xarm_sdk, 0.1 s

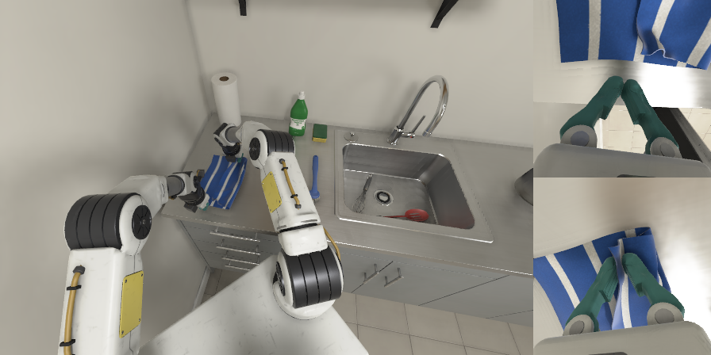R 621 -321 939, 18 -24 -95, -72 -70 4, 2. L 488 -102 944, 14 -14 -98, -83 -55 -4, 0. Camera 6 -45 1658, 50 -35 -79, -57 -82 0
right.set_servo_cartesian([621.1, -320.9, 939.0, 177.8, -17.3, -45.1])
right.set_gripper_position(18)
left.set_servo_cartesian([487.6, -102.0, 944.4, -177.7, -11.1, -57.0])
left.set_gripper_position(0)

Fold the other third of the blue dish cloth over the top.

right.set_servo_cartesian([621.1, -321.0, 939.0, 177.8, -17.3, -45.1])
right.set_gripper_position(0)
left.set_servo_cartesian([489.8, -97.8, 953.3, -177.7, -11.0, -57.0])
